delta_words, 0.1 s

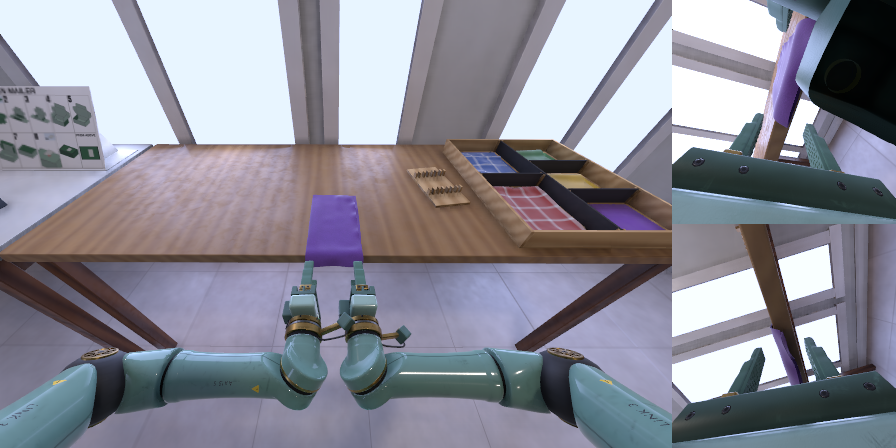R 49 455 319, -2 10 99, -5 99 -10, 56. L -60 452 319, 0 10 99, 6 99 -10, 56. Base. Head 0 42. Camera 447, 0 67 74, 100 0 0

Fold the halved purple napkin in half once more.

R away 2 L away 1 B500500500 E501500
